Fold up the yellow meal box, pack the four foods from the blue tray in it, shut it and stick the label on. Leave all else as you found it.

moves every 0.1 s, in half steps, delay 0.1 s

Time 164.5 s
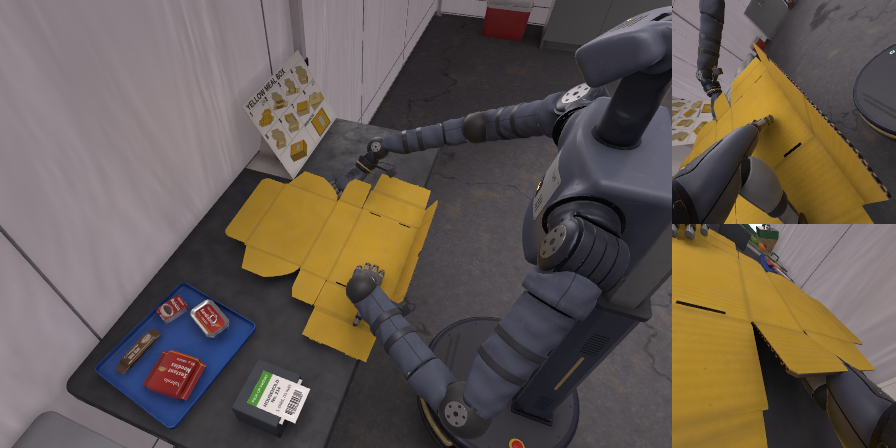C547 R501755508484598489419480445030t555604574i527644597m504654602r482645598l460622585e600686519 L513746408480598505461496408096t517531614i526358599m504350605r483357600l466382592e553696319

L500512500t500501499
Rm500499500 L502514500m501501502
L501514498m500501502
Rm500500499 L501516498t498498501
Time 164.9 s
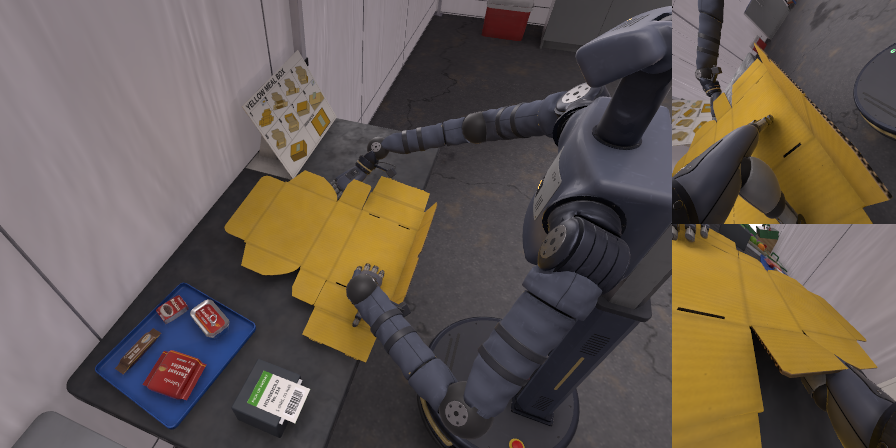C547 R501755508484598489419480445029t555604574i527644597m504653603r482645598l460622585e600686519 L513747409479598505462496408096t516532613i526358599m504349605r483357600l466382592e553697320

L500518498t495496502
Rm501500500 L500518498t496497502m501500500
Rm500500501 L500518498t498498501m502497496
hold
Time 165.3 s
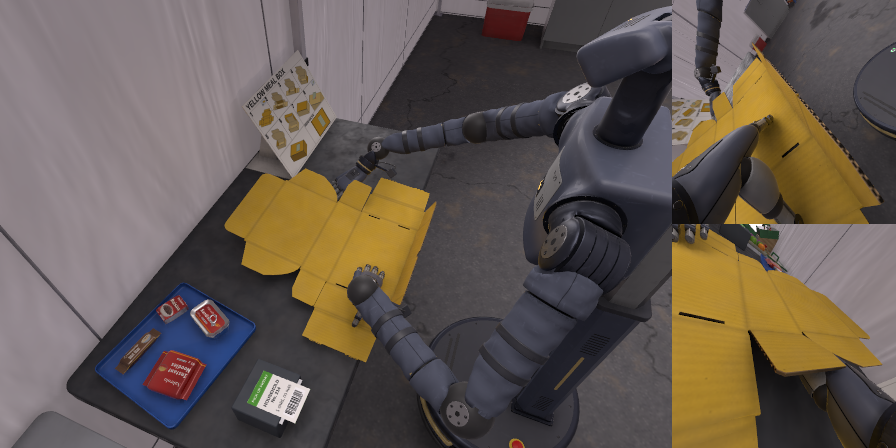C547 R501755508484598489419480445029t555604574i527644597m505653602r482645598l460622585e600687519 L513748408479598505462496408096t513532613i526358599m503348604r483357600l466382592e554697320

Rm500501499 L498518500
Ri500501499 L498518499t488496501i501497496m501505505
L500518498t488497501i501496495m502508509
Ri500500499 L498520499t488496501m502511511
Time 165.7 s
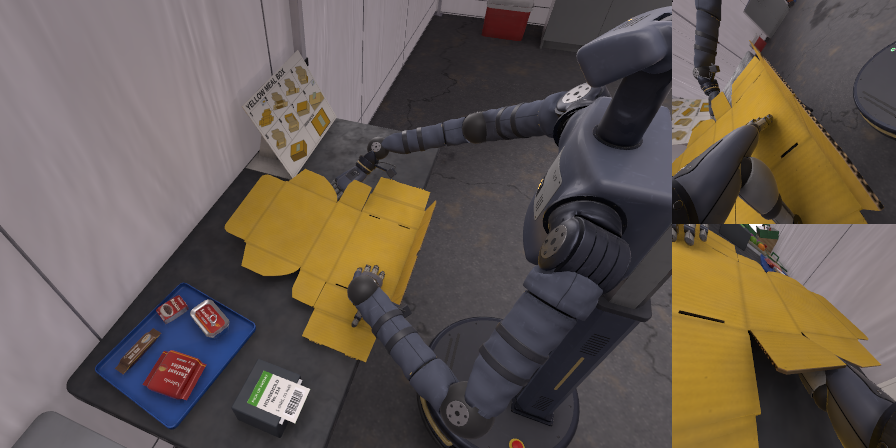C547 R501755508484598489419480445030t555604574i527644596m504653602r482645598l460622585e600686519 L514749409479598504462496407096t511533612i526356597m503346600r483357600l466382592e554697320

Ri500499500 L495518497500502500500t488494501i502496495m504511511
Ri500501499 L495520497t488494501i501500500m506511511
Ri500501499 Lt491494502i500502503m507511511
L495518497
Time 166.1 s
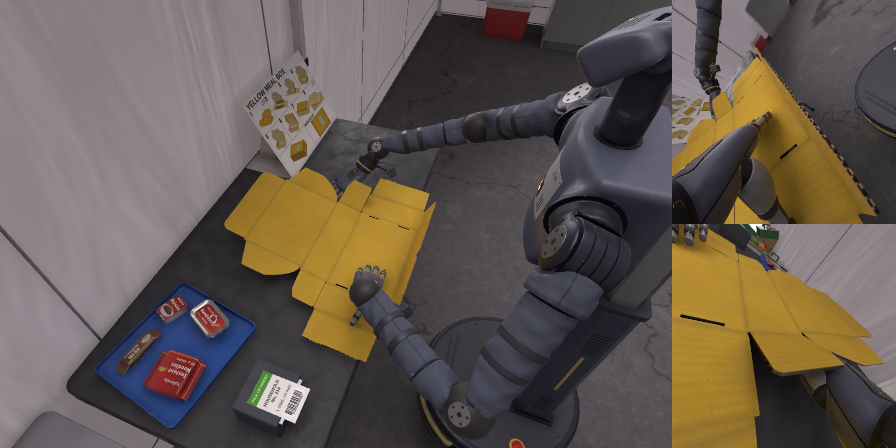C547 R501755508484598489419480445030t555604574i527644596m505654601r482645598l460622585e600687519 L514749409478597505463497407096t504532610i528354594m504347602r483357600l466382592e555697319

Ri500501499
Ri500501499
hold
Ri500499501
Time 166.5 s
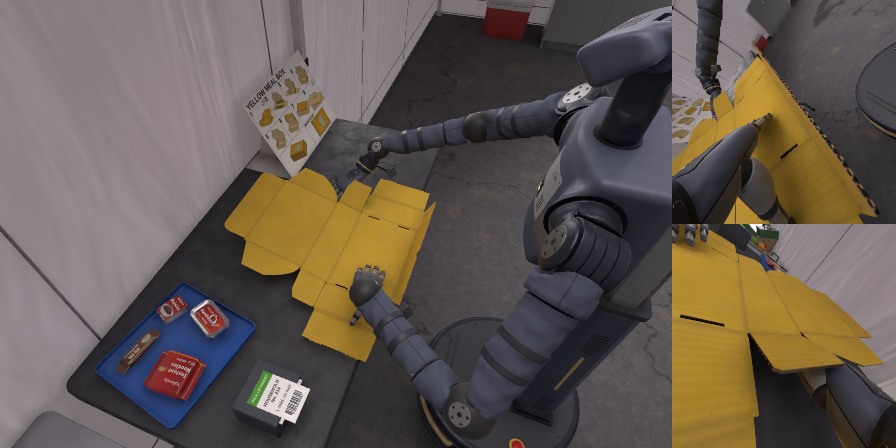C547 R501755508484598489419480445030t555604574i527644596m505654602r482645598l460622585e600687519 L514749409478597505464497407096t504532610i527355596m505347602r483357600l466382592e555697319

Ri500500499 L497520497
Rm500500501 L497526497
L497530497
L497530497
Ri500501499m500501499 L497532495t486495500i499501501m499504504
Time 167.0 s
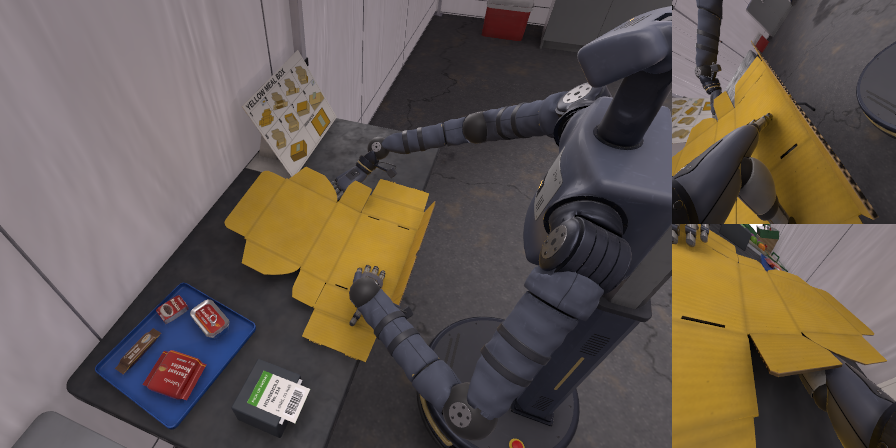C547 R501755508484598489419481445029t555604574i527642597m505654602r482645598l460622585e600686519 L514749409478597506464497407096t504533610i527355596m505347602r483357600l466382592e555698319

Rm500502498 L497532495m498505505
L497532497t487494500m499507506
Ri500502498 L496530499t490493501i500504504m501510511
Rt501500500 L498530499t491492502i502506507m504511511
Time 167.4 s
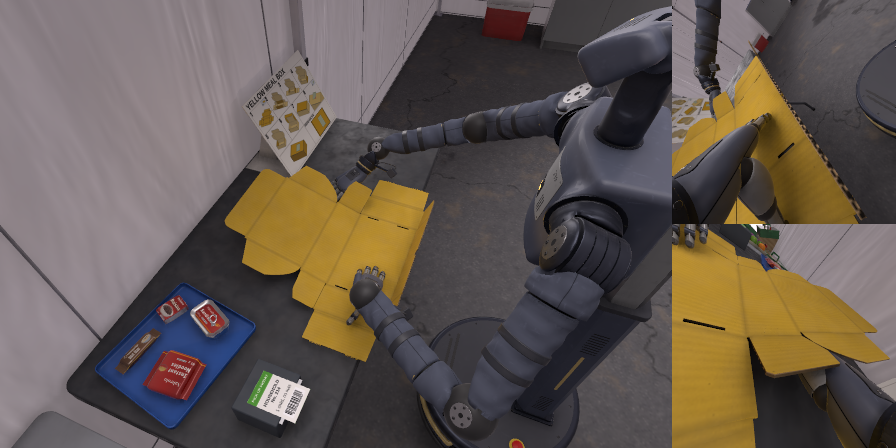C547 R501755508484598489419481445030t555604574i527643598m505654601r482645598l460622585e600686519 L513751409478597506464497407096t494531609i525354594m502345600r483357600l466382592e555698319

Ri501502498 L497530497t495492503i503509510m507509510
Rt500501500 L497530497
Rt500500499 L499532496
Ri500501498 L499534496t489492500i501506506m503507507
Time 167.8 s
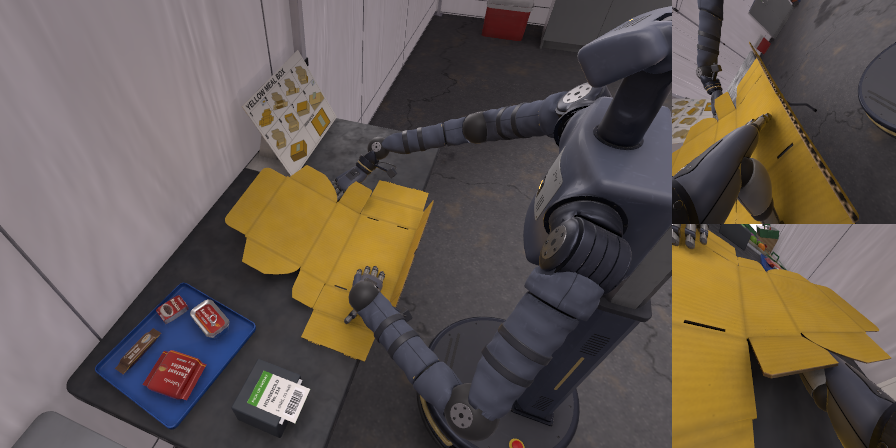C547 R501755508484598489419481445031t555604575i527644596m505654601r482645598l460622585e600687519 L513751409478597508463499407096t488531606i526355596m503346600r483357600l466382592e556698319

Rt498501499i500500499 Lt488492500i501507508m505508509
Rt500501499i500501498 Lt488492500i502509510m506508509
Rt498502499i500501499 Lt490493499i503510510m508507508
Ri500501499 Lt495494502i504510511m510509510
